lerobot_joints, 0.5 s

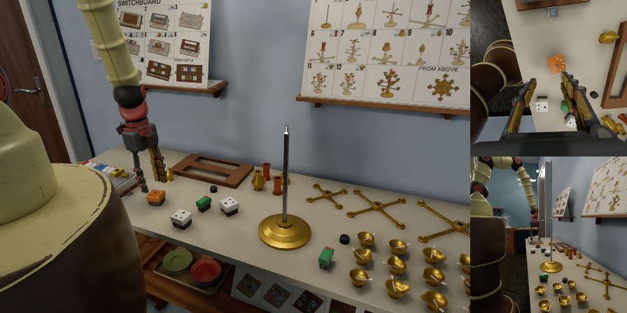R joints -6 16 53 95 -12 17 121, 470 32 106, -1 -6 -100, 97 -24 1, 57. Torso joints 342. Base. Camera -246 -476 593, 85 28 -45, 28 -96 -5
{"j1.pos": -6.1, "j2.pos": 16.1, "j3.pos": 52.9, "j4.pos": 94.9, "j5.pos": -11.8, "j6.pos": 17.0, "j7.pos": 121.1, "grip.pos": 43, "t1.pos": 342.4, "forward.pos": 0.0, "left.pos": 0.0, "turn_left.pos": 0.0}

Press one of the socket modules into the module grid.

{"j1.pos": 10.1, "j2.pos": 14.4, "j3.pos": 53.2, "j4.pos": 102.5, "j5.pos": -3.6, "j6.pos": 9.6, "j7.pos": 98.8, "grip.pos": 43, "t1.pos": 342.4, "forward.pos": 0.0, "left.pos": 0.0, "turn_left.pos": 0.0}
